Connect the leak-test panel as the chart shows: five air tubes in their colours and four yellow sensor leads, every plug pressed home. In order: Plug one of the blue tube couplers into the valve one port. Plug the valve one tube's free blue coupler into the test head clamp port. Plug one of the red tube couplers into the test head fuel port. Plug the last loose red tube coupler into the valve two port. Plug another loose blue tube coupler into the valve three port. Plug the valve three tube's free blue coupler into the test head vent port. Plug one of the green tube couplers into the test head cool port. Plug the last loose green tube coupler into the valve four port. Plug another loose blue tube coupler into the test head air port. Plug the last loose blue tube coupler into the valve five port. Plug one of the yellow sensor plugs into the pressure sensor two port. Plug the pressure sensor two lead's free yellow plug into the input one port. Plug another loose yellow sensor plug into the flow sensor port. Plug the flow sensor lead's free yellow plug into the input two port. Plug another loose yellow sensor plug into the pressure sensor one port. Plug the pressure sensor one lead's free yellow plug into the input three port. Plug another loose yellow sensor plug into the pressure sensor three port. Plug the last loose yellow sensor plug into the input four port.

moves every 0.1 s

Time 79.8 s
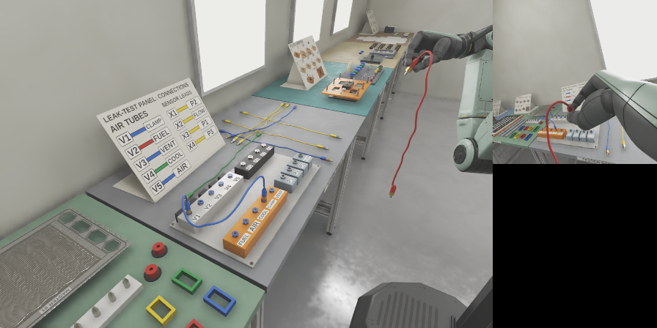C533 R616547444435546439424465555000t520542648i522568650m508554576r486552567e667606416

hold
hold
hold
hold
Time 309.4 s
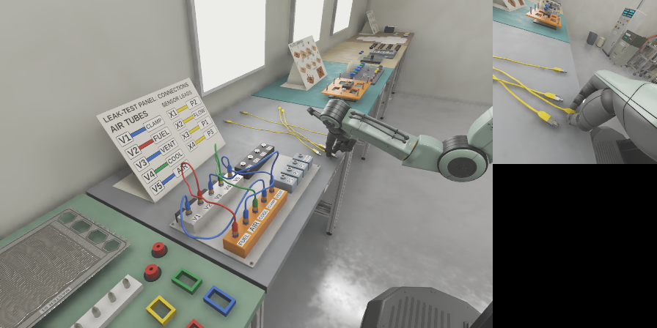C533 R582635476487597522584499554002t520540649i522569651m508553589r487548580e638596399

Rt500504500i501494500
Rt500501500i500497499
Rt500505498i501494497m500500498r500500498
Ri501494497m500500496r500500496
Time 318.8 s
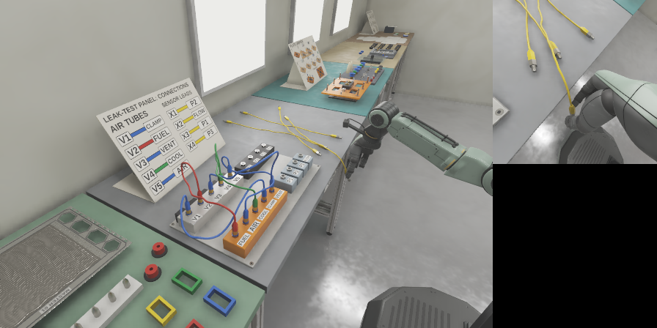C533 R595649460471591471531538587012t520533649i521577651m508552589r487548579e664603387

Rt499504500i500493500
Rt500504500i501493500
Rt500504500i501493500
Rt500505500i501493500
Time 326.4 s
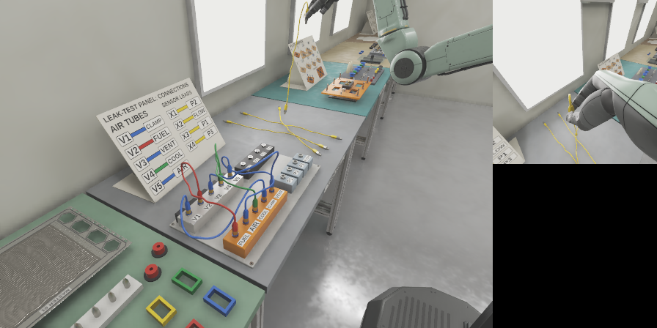C533 R557521529436577501502500600000t521541648i522567651m508554576r487551567e623551456

hold
hold
hold
hold
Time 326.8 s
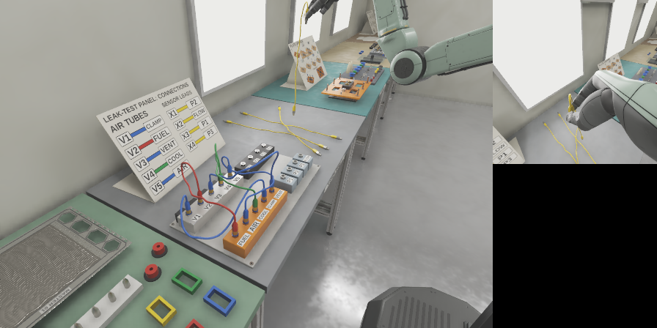C533 R557521529436577501502501600000t521541648i522567651m508554576r487551567e623551456

hold
R511500488501496502500
R522501475503491503500
R531502467504487505500t502527489i505472487
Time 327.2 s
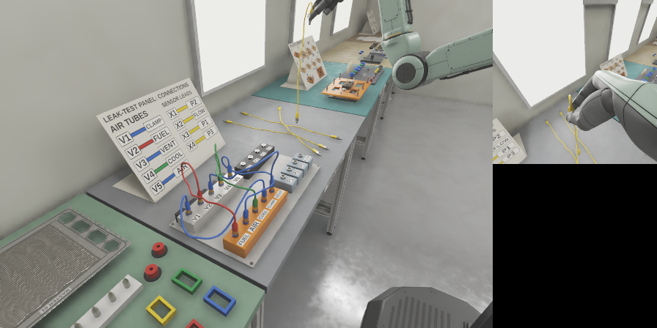C533 R561522523434575499496498600000t521541648i522567651m508554575r487551567e627556455

R536502463503485506500
R538502461502484506500
R537503461502483506500
R536504460502483506500
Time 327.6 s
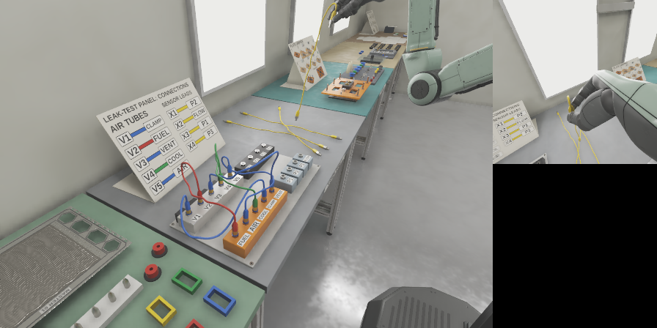C533 R577522505429569487474491596000t518542648i523567651m508554575r487551567e641568452

R536503460501484506500t506526490
R537503461500484506500
R537504462499484507500
R536504462499484507500
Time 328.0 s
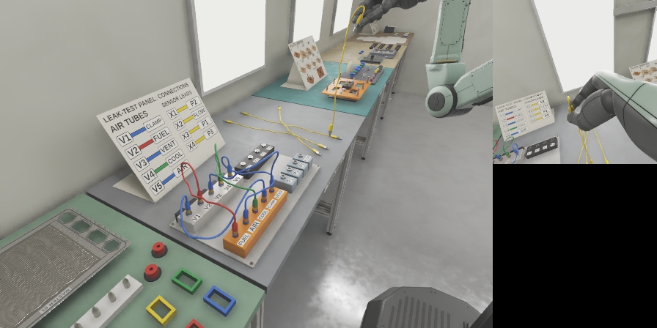C533 R592524487427563473454485588000t519542648i523567651m508554575r487551567e656576448

R535504461499483506500
R531508460498483505500
R526514460497484505500
R515525461497486503500
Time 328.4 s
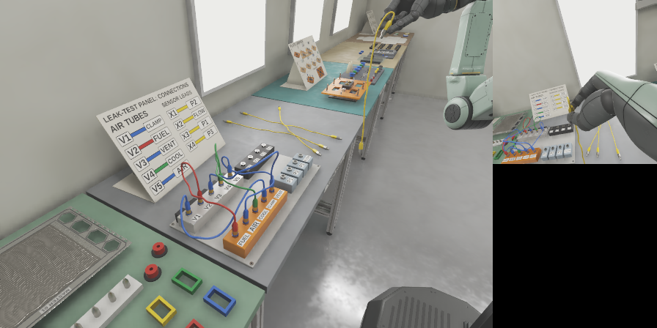C533 R604526471430557458439482577000t519542648i523567651m508554575r487551567e668584440

R504535463498487501500
R495540466499489500500
R490542470499491499500
R489543471499491499500
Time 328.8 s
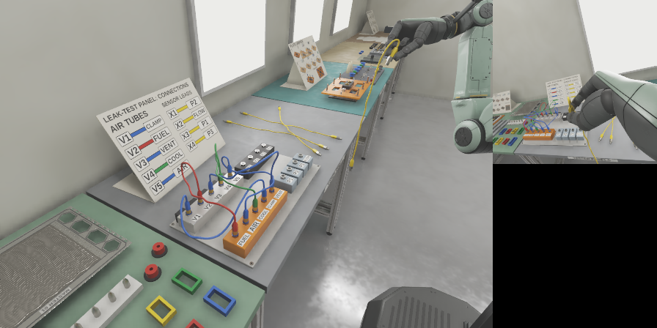C533 R604544453438555444426482565000t519542648i523567651m508554575r487551567e667595421

R489543470499491499500t504527490i504470487
R489543470499492498500
R489543471500492498500
R487541471501493498500
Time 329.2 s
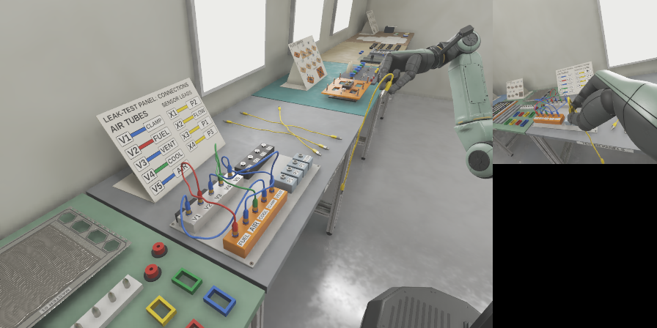C533 R599564440447555436418484555000t517541648i522566651m508554575r487551567e666601402

R483539472502494497500
R476537473504496494500
R469534476506498492500
R465528480507501490500
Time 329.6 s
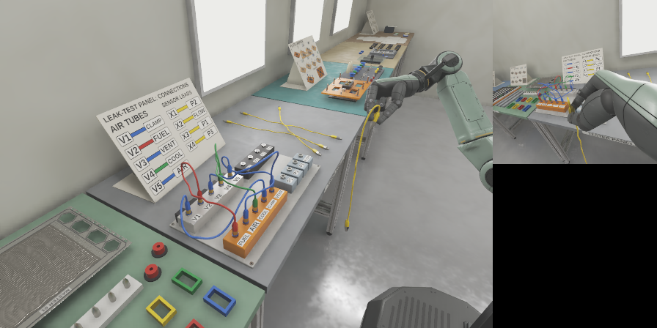C533 R589581428456562435413489548000t517541648i522566651m508554575r487551567e667603388

R463523484507503489500
R460521492507504489500
R457522502506504490500
R456522514505503492500
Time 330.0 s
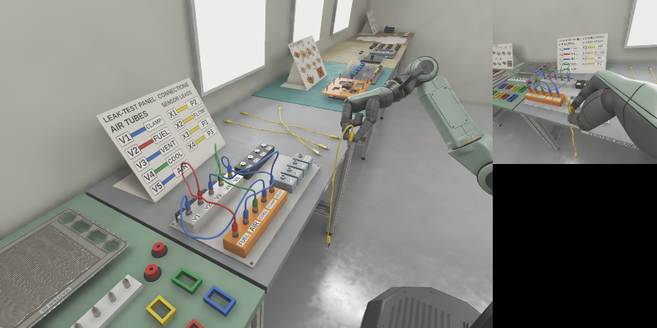C533 R572592424466575442413500550000t517541648i522566651m508554575r487551567e662603390

R457520524504502494500
R459518531502502495500
R461516535501502496500
R463515535502501497500
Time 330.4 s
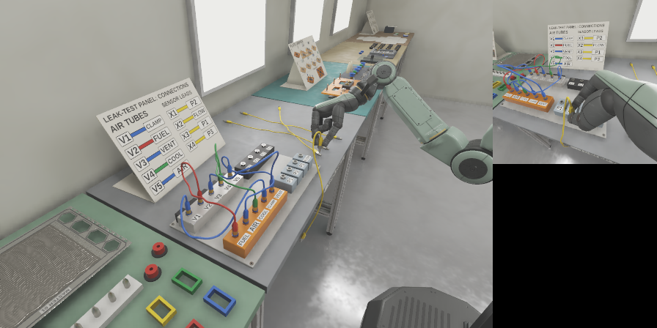C533 R556601435473579445414506551000t517541648i522566651m508554575r487551567e650599401

R465514532502501497500
R472511526
R482506518501502499500
R490502510
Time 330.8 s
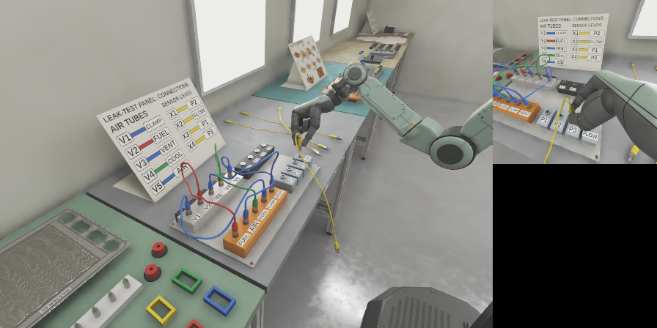C533 R543607447476580445414509551000t517541648i522566651m508554575r487551567e640594410

hold
hold
R500499501
hold
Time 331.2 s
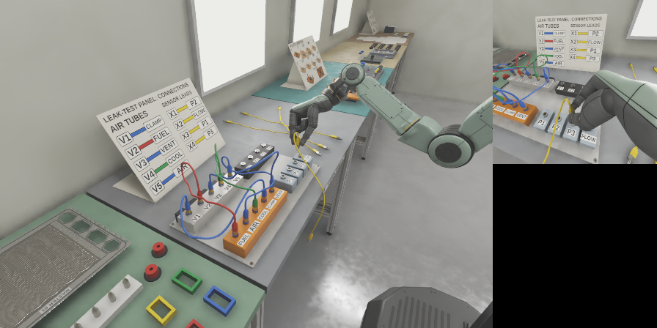C533 R542607449476581446415509552000t517541648i522566651m508554575r487551567e640594411

hold
hold
hold
hold
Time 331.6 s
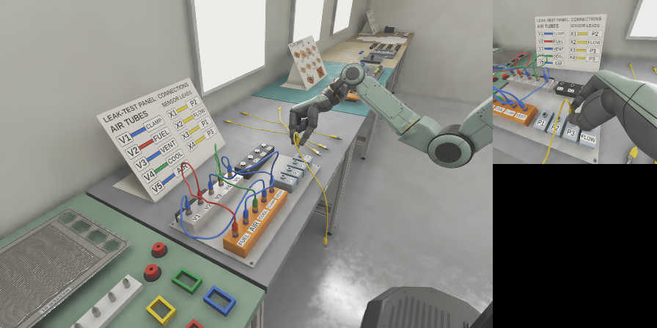C533 R542607449476581446415509552000t517541648i522566651m508554575r487551567e640594411

hold
hold
hold
hold
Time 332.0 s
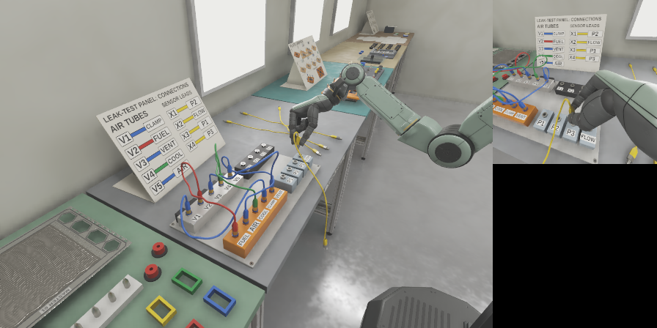C533 R542607449476581446415509552000t517541648i522566651m508554575r487551567e640594411

hold
hold
hold
hold
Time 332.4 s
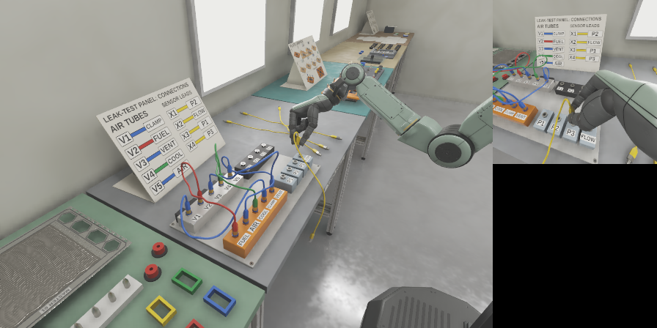C533 R542607449476581446415509552000t517541648i522566651m508554575r487551567e640594411

hold
hold
R493503488499500502500
R486507476499500503500
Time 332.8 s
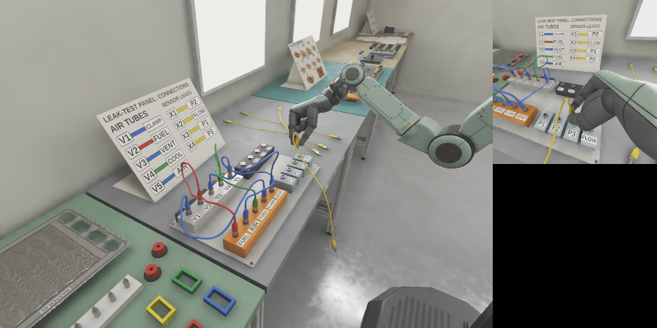C533 R540608447475580446415508552000t517541648i522566651m508554575r487551567e640594410

R485512475499500503500
R488515479498500503500
R494517488
R498517497
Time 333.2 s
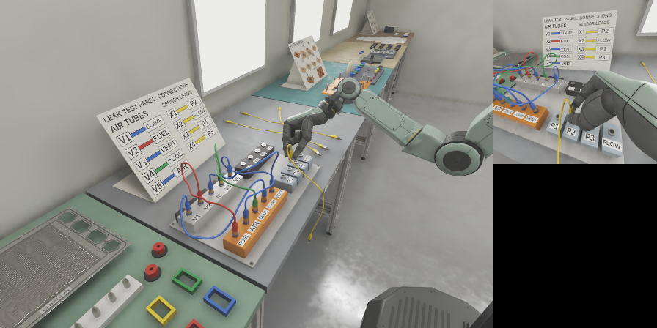C533 R535614438472578444415506552000t517541648i522566651m508554575r487551567e641596404

R500511500500501501500
R500504500
Rt507528489i505472487
hold
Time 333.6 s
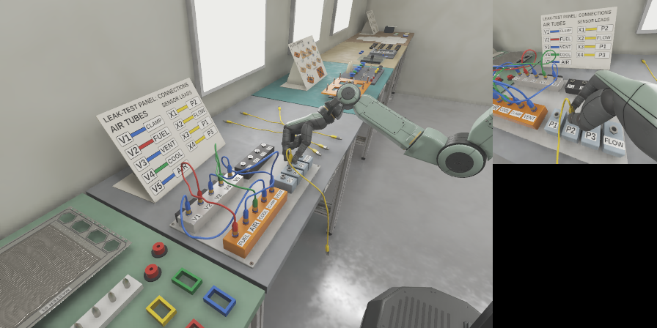C533 R535617438471578444415506552000t517541648i522566651m508554575r487551567e642597404

R500500500
hold
R500500500
R500501500
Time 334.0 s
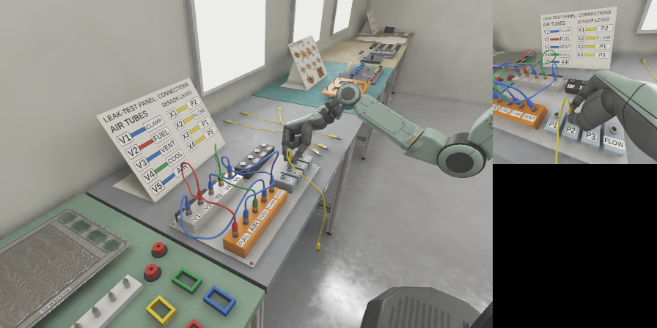C533 R535617438471578444415506552000t517541648i523566651m508554575r487551567e642597403

R500503500
R500504500
R500505500
R500505500
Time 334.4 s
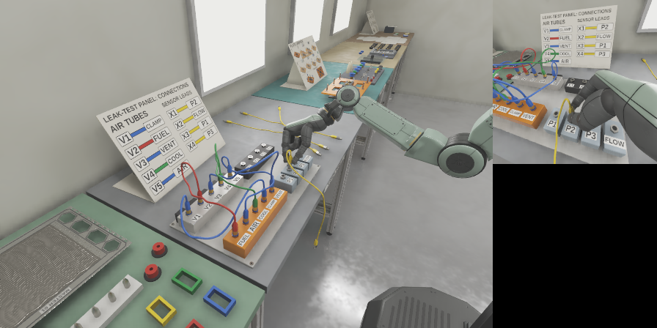C533 R535618438471578444415506552000t517541648i523566651m508554575r487551567e643597403

R500505500
R500506500
R500507500
R500507500
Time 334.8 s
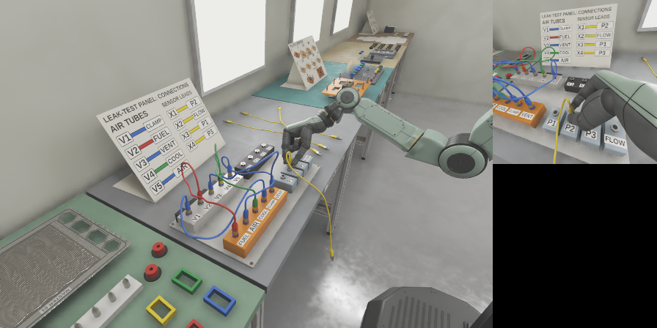C533 R535620438471578444415505552000t518541648i523566651m508554575r487551567e643597403

R500500500
hold
hold
Rt508528489
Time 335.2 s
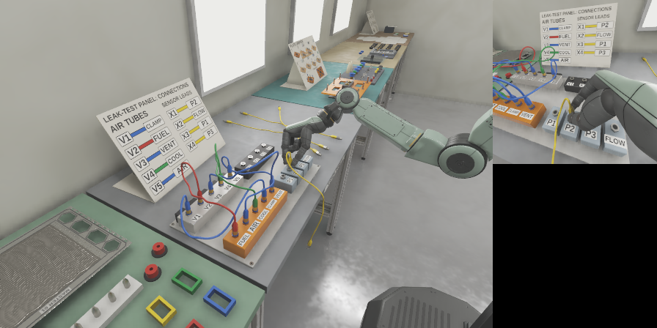C533 R535620438471578444415506552000t517541648i523566651m508554575r487551567e643597403

hold
hold
hold
hold
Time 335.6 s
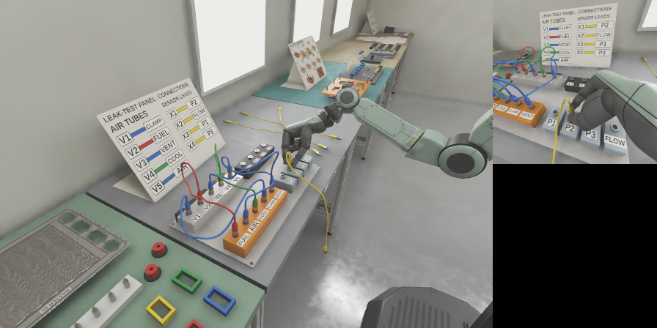C533 R535620438471578444415506552000t518541648i523566651m508554575r487551567e643597403

hold
hold
hold
hold
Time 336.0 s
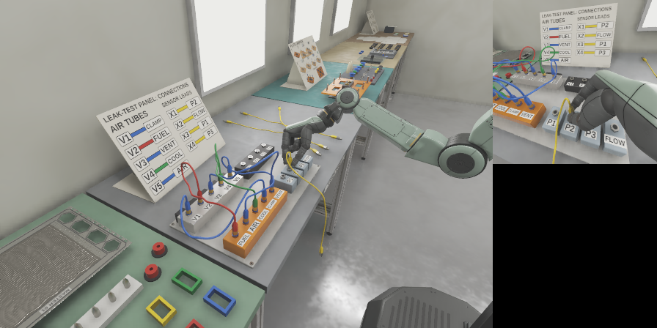C533 R535620438471578444415506552000t518541648i523566651m508554575r487551567e643597403

hold
hold
hold
hold
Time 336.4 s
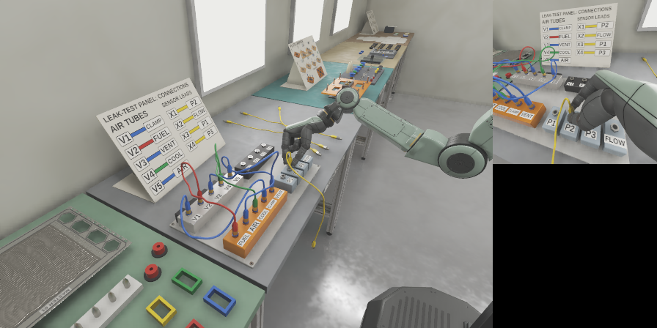C533 R535620438471578444415506552000t518541648i523566651m508554575r487551567e643597403

R499500499
R499501499
R499504499
R499507500
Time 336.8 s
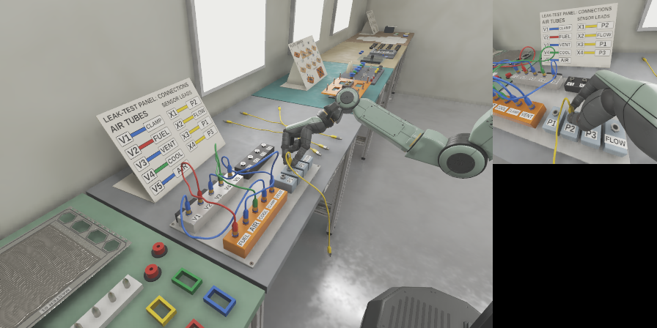C533 R534620438471578444415505552000t518541648i523566651m508554575r487551567e643597403

R500509500
R500511499
R500511499
hold
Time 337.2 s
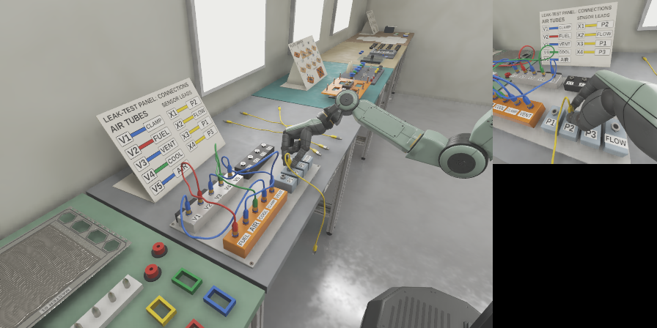C533 R534622439470578444415505552000t520541648i523565651m508554575r487551567e643597403

hold
R500504498
R500502498
R499499499
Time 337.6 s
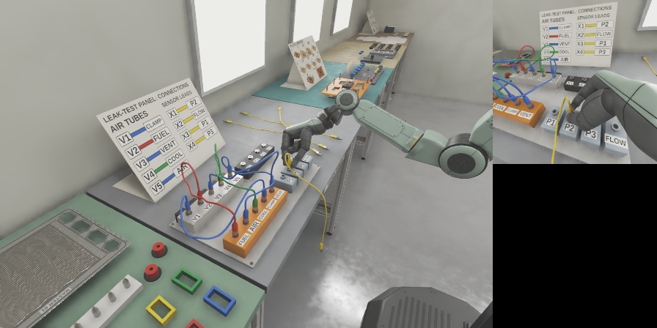C533 R534622439471578444415505552000t519541648i523566651m508554575r487551567e643597403

R499497499
hold
R500497499
hold
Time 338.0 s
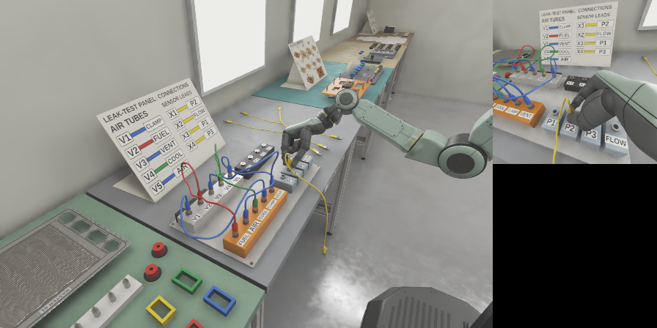C533 R534621438471578444415506552000t518541648i523566651m508554575r487551567e643597403

hold
hold
R500498500
hold
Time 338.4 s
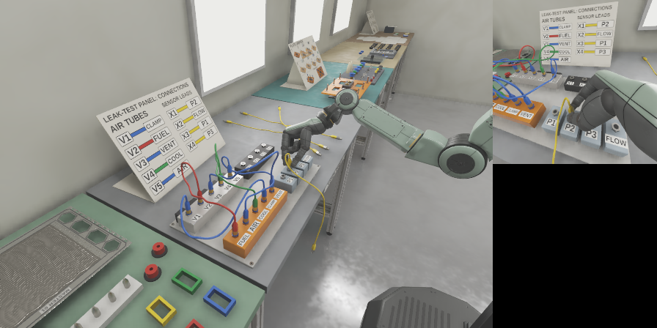C533 R534621438471578444415506552000t518541648i523566651m508554575r487551567e643597403

hold
hold
hold
hold
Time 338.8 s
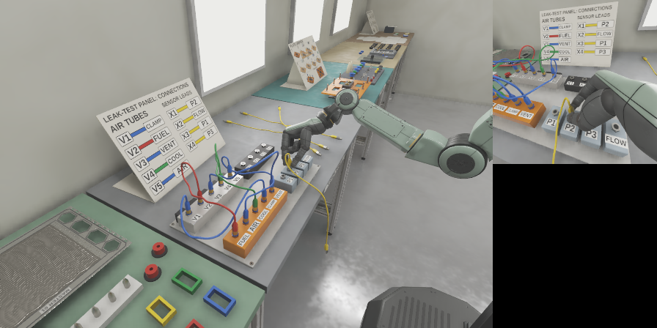C533 R534621438471578444415506552000t518541648i523566651m508554575r487551567e643597403

hold
hold
hold
hold
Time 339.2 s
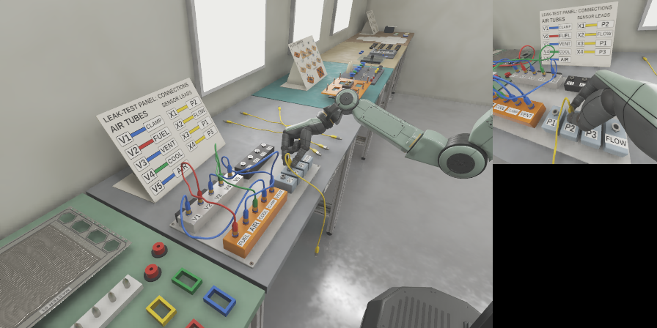C533 R534621438471578444415506552000t518541648i523566651m508554575r487551567e643597403

hold
hold
hold
hold
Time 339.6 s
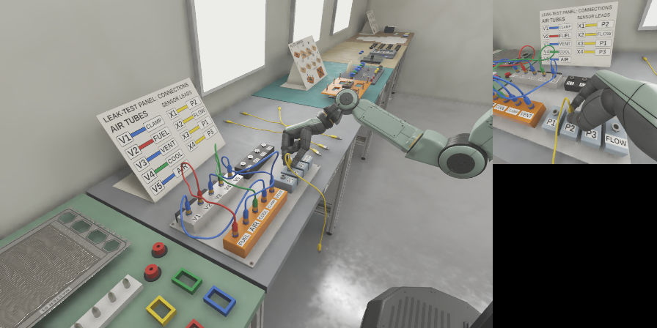C533 R534621438471578444415506552000t518541648i523566651m508554575r487551567e643597403

hold
hold
hold
hold
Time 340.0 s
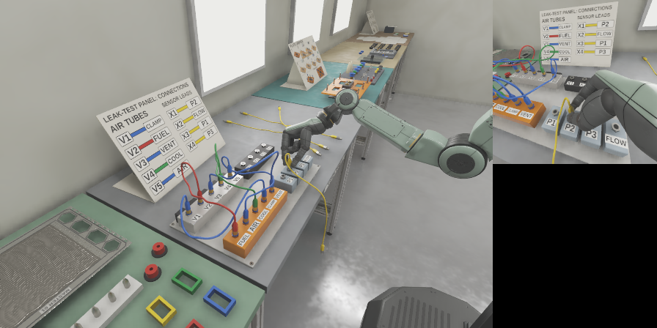C533 R534621438471578444415506552000t518541648i523566651m508554575r487551567e643597403

hold
hold
hold
R500500500
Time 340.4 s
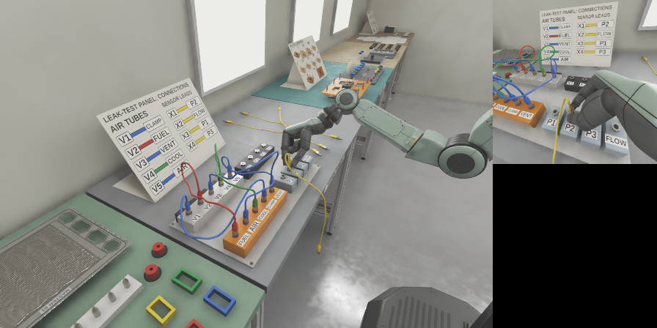C533 R534621438471578444415506552000t518541648i523566651m508554575r487551567e643597403

hold
hold
hold
hold
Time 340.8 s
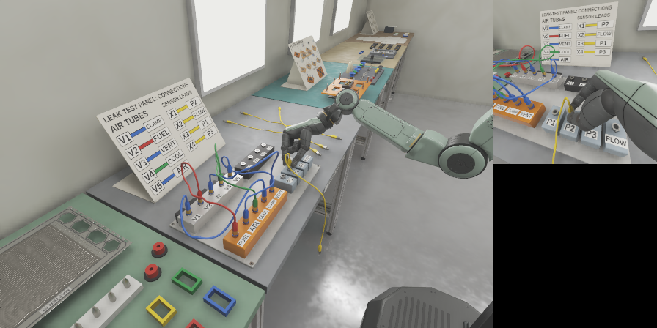C533 R534621438471578444415506552000t518541648i523566651m508554575r487551567e643597403

hold
hold
hold
hold
